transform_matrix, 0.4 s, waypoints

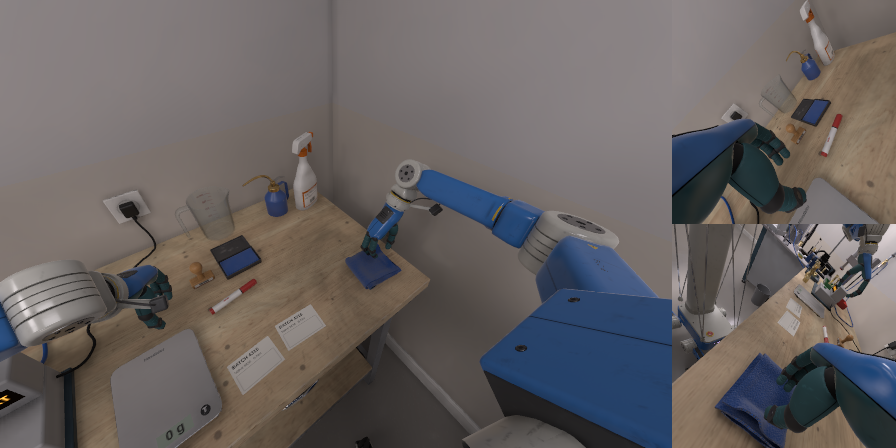R 565 -312 130, 3 -12 -99, -19 97 -12, 33, tips 15 24 124, 21 71 125, 4 72 126. L 488 200 224, 0 0 -100, -100 0 0, 45, tips 15 -17 124, 21 -77 125, 4 -76 126. Base. Head -19 42. Camera 133 -28 676, 70 -24 -67, -33 -95 0
right matrix: -0.981 -0.190 0.026 0.565 -0.192 0.975 -0.115 -0.312 -0.003 -0.118 -0.993 0.130; gripper: 0.033; thumb: 0.015 0.024 0.124; index: 0.021 0.071 0.125; middle: 0.004 0.072 0.126
left matrix: 0.003 -1.000 -0.002 0.488 -1.000 -0.003 0.001 0.200 -0.001 0.002 -1.000 0.224; gripper: 0.045; thumb: 0.015 -0.017 0.124; index: 0.021 -0.077 0.125; middle: 0.004 -0.076 0.126
base: 0.000 0.000 0.000
head: -0.332 0.731

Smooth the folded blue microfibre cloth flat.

right matrix: -0.994 0.109 0.007 0.563 0.108 0.989 -0.098 -0.303 -0.018 -0.097 -0.995 0.135; gripper: 0.050; thumb: 0.015 0.015 0.124; index: 0.021 0.079 0.125; middle: 0.004 0.079 0.125
left thumb: 0.015 -0.016 0.124
